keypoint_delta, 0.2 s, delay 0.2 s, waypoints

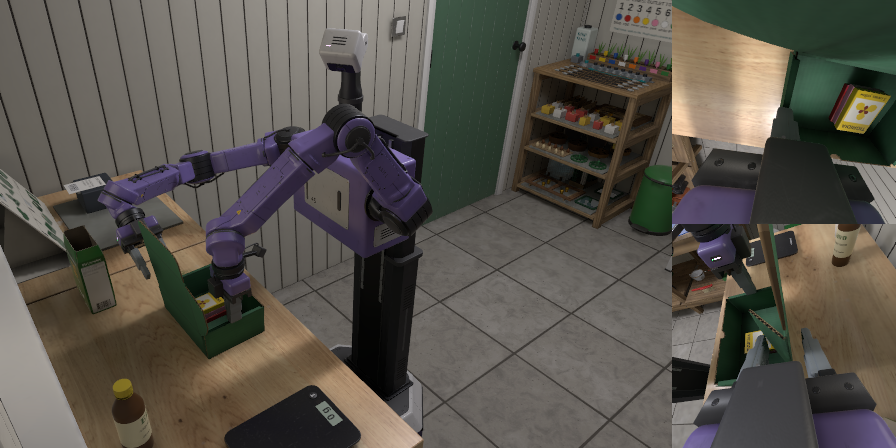R -414 756 1039, 55 56 -62, -77 6 -63, 48. L -225 816 941, 0 100 0, -63 0 78, 0. Base. Camera 904, 0 52 85, 100 -1 0

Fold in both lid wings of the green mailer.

R479499536494504497500504504 L499511499499500505505500498 B500500500
